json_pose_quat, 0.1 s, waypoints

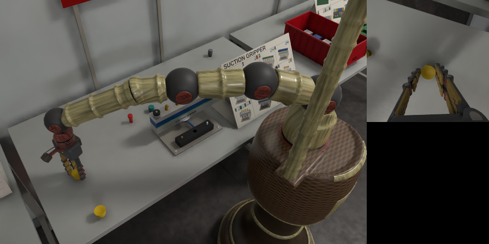R 573 663 40, 0 4 -100, 98 18 1, 43. Base. Camera -195 831 1018, 50 -48 -72, -70 -72 -1
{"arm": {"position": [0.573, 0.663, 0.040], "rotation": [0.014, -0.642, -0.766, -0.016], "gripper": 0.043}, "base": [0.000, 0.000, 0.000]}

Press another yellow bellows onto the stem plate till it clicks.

{"arm": {"position": [0.572, 0.664, 0.041], "rotation": [0.015, -0.642, -0.766, -0.014], "gripper": 0.024}, "base": [0.000, -0.001, 0.000]}
